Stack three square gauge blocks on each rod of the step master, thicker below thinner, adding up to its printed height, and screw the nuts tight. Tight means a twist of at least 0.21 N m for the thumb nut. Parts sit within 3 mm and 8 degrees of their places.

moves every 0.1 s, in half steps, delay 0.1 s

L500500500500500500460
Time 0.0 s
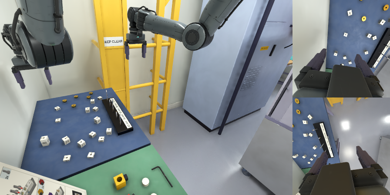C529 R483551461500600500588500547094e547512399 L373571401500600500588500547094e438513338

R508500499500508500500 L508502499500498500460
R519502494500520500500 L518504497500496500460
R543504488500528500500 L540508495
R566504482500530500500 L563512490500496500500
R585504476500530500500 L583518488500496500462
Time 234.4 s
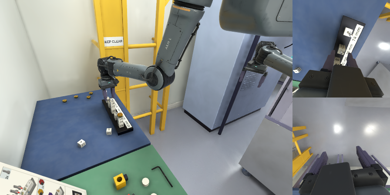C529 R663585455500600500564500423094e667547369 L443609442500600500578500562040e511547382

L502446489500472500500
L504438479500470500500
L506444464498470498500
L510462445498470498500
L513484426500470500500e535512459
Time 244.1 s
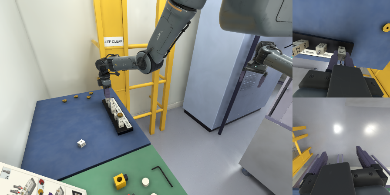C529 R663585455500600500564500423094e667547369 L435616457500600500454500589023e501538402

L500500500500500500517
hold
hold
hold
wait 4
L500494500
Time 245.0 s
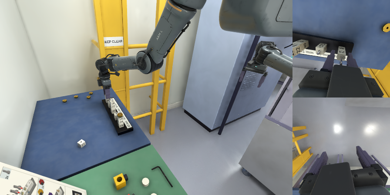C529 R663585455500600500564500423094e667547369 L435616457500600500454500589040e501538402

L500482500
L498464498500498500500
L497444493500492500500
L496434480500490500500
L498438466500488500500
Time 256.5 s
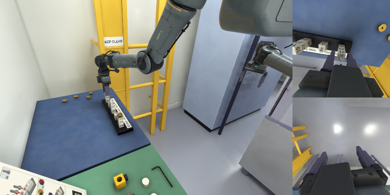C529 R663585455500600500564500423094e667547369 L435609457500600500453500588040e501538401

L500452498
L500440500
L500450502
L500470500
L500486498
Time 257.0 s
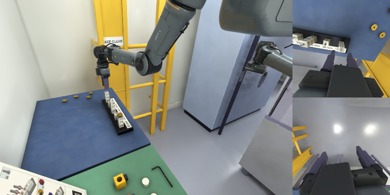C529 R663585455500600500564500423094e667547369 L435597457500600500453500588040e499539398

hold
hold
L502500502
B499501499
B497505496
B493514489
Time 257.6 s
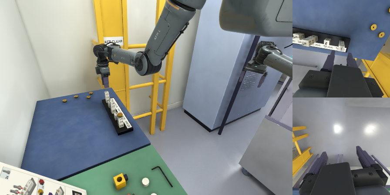C529 R663585455500600500564500423094e666547368 L435596457500600500453500589040e499539397

B487524480
B482532472
B478540466
B474547461
B472552457
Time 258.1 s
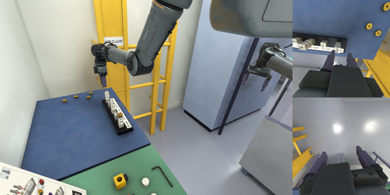C529 R656584436500600500556500417094e648547347 L430596461500600500462500593040e485539395

B471555454
B470557453
B470557452
B471555454
B473551457
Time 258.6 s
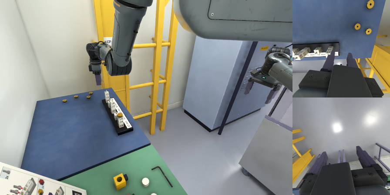C529 R638585403500600500540500408094e615547316 L420596468500600500480500598040e463539393

B475545461
B479539467
B483531474
B487523481
B492513488
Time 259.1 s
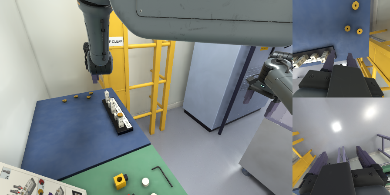C529 R622585381500600500528500404094e590547300 L414596474500600500493500600040e448539394

hold
hold
hold
hold
hold
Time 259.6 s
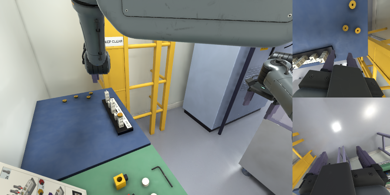C529 R621585379500600500527500404094e589547299 L414596475500600500494500600040e448539394

hold
L490506500500500500503
L476516500
L456528502
L441540501
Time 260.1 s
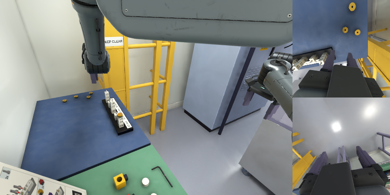C529 R621585379500600500527500404094e589547299 L410599475500600500494500600043e447537397

L437544502
L445544502
L462542501
L476536500
L490526500
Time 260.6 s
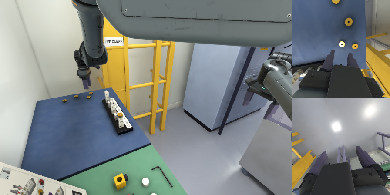C529 R621585379500600500527500404094e589547299 L396611475501600500494500600043e442531404

L496516501
L498508500
L500502500
hold
hold
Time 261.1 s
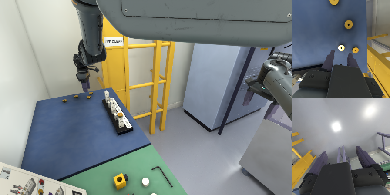C529 R621585379500600500527500404094e589547299 L395614475500600500494500600043e441530405

R500504500 L500504500
R500518500e500518500 L500518500e500518498
R500532500e502534500 L500532500e500536498
R500536498e502540500 L500536498e502542498
R500528500e502532500 L500528502e502532500
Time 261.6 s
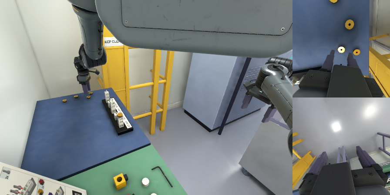C529 R621591379500600500527500404094e589553299 L395620475500600500494500600043e441536405

R500514502e500516500 L500514502e500516500
Re500504500
hold
hold
L498512500
L498524500
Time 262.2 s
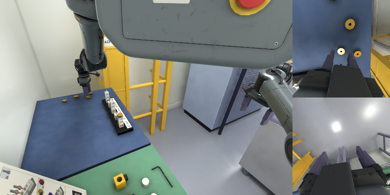C529 R621592379500600500527500404094e589555299 L395622476500600500494500600043e441538405

L500528500
L502530500
L500524500
L498514500
L500506500
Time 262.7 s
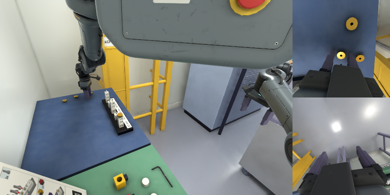C529 R621592380500600500527500404094e589555299 L395629476500600500494500600043e439535408

hold
hold
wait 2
L500500500500500500460
L500500500500500500460
L500500500500500500460
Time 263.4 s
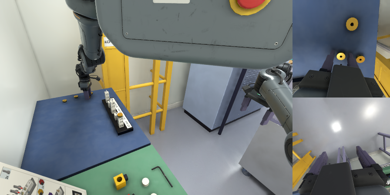C529 R621592379500600500527500404094e589555299 L395629476500600500494500600039e439535408

L500500500500500500461
hold
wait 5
L500496500
L500486500
L500476500
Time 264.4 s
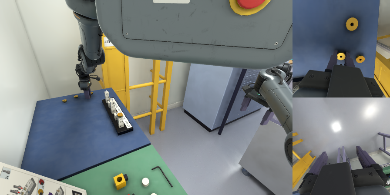C529 R621592379500600500527500404094e589555299 L395629476500600500494500600026e439536407

L500470500
L500472500
L500482500
L500492500
L500496500
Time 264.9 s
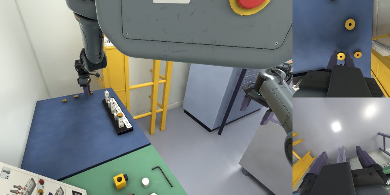C529 R621592379500600500527500404094e589555299 L395622476500600500494500600026e441538405

hold
hold
L500498500
R500492500e500490498 L500490500e502490500
R500478500e500476498 L500478500e500476500
R500472500e498470498 L498472502e500470500
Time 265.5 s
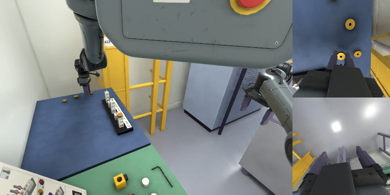C529 R621591379500600500527500404094e589553299 L396620475500600500494500600026e441536405

R500480500e498478500 L498478500e500476500
R500492498 L500490500
R500498500
hold
hold
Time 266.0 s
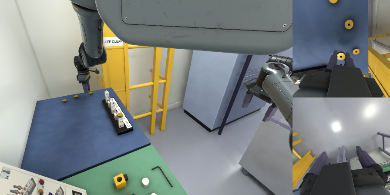C529 R621587379500600500527500404094e589550299 L395617476500600500494500600026e441533405

hold
L509496492500492502500
L519492482500482502500
L535488469500480500500
L549480456498482500500
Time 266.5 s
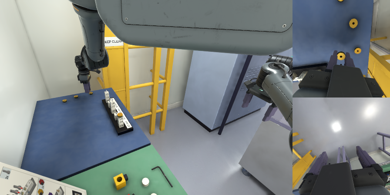C529 R621587379500600500527500404094e589550299 L400615472499600501483499599026e446538400

L561474446498482500500
L568472440500480498500
L570472438500480498500
L568470438498480500500
L570470438498480500500
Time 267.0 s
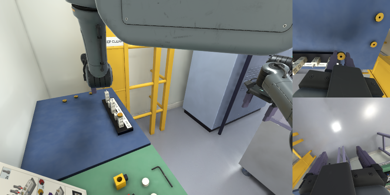C529 R621587379500600500527500404094e589550299 L418607456499600501465499594026e451550377

L570472438500480498500
L570472438500482498500
L570472438498482498500
L568474438498480498500
L564476441498480498500
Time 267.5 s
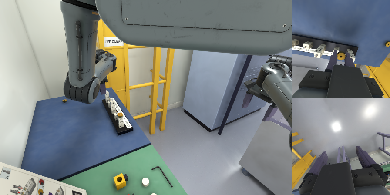C529 R621587379500600500527500404094e589550299 L437599439499600501448499586026e441551357

L557482449498480498500
L549488456500480500500
L536498467500480500500
L526508475498482500500e504500479
L516512487500490500500e519504482
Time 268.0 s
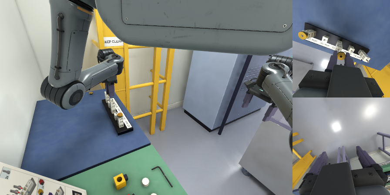C529 R621587379500600500527500404094e589550299 L450597428499600500433500574026e435549348

L507512495e522506488
Le513504493
L498502500
hold
hold
hold
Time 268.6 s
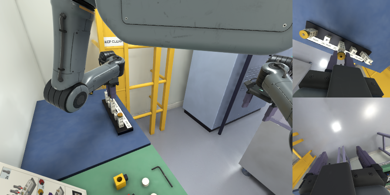C529 R621587379500600500527500404094e589550299 L451598427500600500432499574026e438550346

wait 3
L500502500
L500506500
L500510500
L500510500
L500510500
L500512500
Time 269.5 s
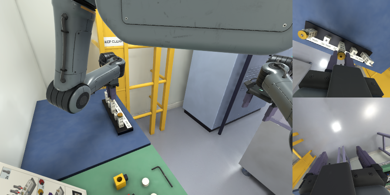C529 R621587379500600500527500404094e589550299 L451601427500600500432499574026e441550346

L500512500
L500510500
hold
hold
L500502502500514500500
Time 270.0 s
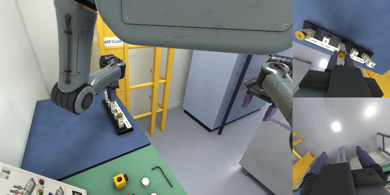C529 R621587379500600500527500404094e589550299 L451603427500600500432500574026e443551345

L500502502500534500500
L500502502500564500500
L500502500500588500500
L500502500500598500500
L500502500500600500500
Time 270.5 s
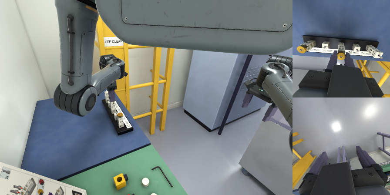C529 R621587379500600500527500404094e589550299 L451603427500600500481500598026e448552342

L500502500500600500500
L500502500498600500500
L500502500498600500500
L500502500500600500500
L500502500500600500500
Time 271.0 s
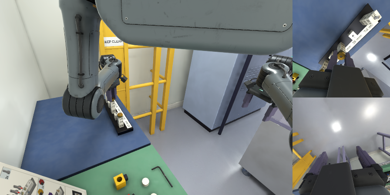C529 R621587379500600500527500404094e589550299 L451603427500600500569500572026e455552339

L500502500500598500500
L500502500500598500500
L500500500500600500500
L498500500500600500500
L498500500500598500500
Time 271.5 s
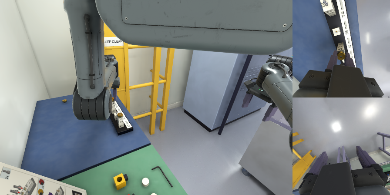C529 R621587379500600500527500404094e589550299 L451603427500600500599500485026e462552337

L498500500500598500500
L498500500500598500500
L498500500500598500500
L498500500500598500500
L498500500500600500500
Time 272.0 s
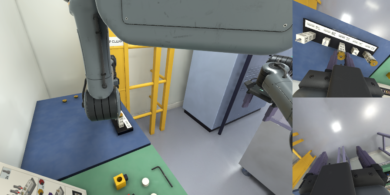C529 R621587379500600500527500404094e589550299 L451603427500600500544500410026e469552339

L498500500500598500500
L498500500500598500500
L498500500500598500500
L498500500500598500500
L498500500500594500500e503500506
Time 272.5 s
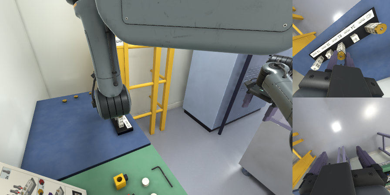C529 R621587379500600500527500404094e589550299 L451603427500600500452500412026e475552342

L498500500500572500500
L498500500500544500500
L498500500500522502500
hold
L498500500500500500500
